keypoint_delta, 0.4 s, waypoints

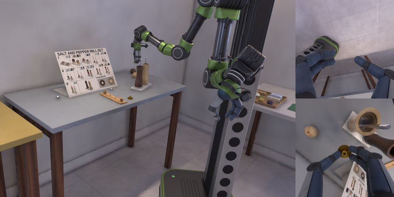R -52 417 1947, 2 100 0, 32 0 -95, 18, tips 0 -17 144, 12 18 146, -12 17 146. L 311 372 851, 0 100 0, -87 0 -48, 42, tips 0 30 129, 12 -29 131, -12 -29 131. Base. Camera 605, 3 35 94, 100 -9 0

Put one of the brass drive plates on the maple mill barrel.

R545424466511500487501500515t500513495i500489496m500489496 L500500500496500498504500502t500500500i500500500m500500500 B500500500
